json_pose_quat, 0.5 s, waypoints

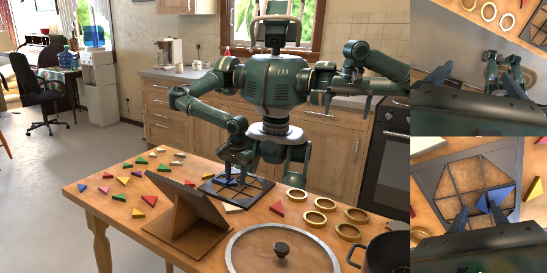R 436 -4 35, 0 0 -100, -17 -99 0, 50. L 255 318 282, 0 0 -100, 0 -100 0, 110. Base. Camera 1368 364 590, -82 -44 -36, -46 89 -1
{"right": {"position": [0.436, -0.004, 0.035], "rotation": [0.002, 0.996, -0.084, 0.000], "gripper": 0.050}, "left": {"position": [0.255, 0.318, 0.282], "rotation": [0.000, 1.000, 0.000, 0.000], "gripper": 0.110}, "base": [0.000, 0.000, 0.000]}

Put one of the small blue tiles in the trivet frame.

{"right": {"position": [0.439, 0.015, 0.038], "gripper": 0.044}}
